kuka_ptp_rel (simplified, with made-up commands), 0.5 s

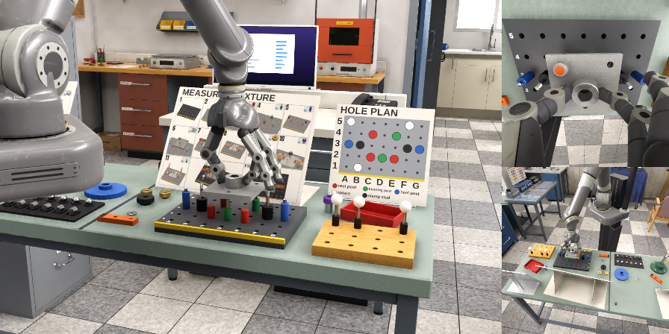R joints -41 32 -24 119 9 38 43, 501 161 94, 2 -3 -100, 66 -75 4, 35, tips 0 -31 175, 30 94 176, 0 28 177, -30 95 176. Torso joints 863. Base. Camera -22 -920 440, 45 86 -26, 89 -46 1

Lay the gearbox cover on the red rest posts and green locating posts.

PTP_REL {A1 1.21, A2 1.26, A3 1.10, A4 -0.09, A5 1.74, A6 -1.18, A7 -0.47}
GRIP(20.3)
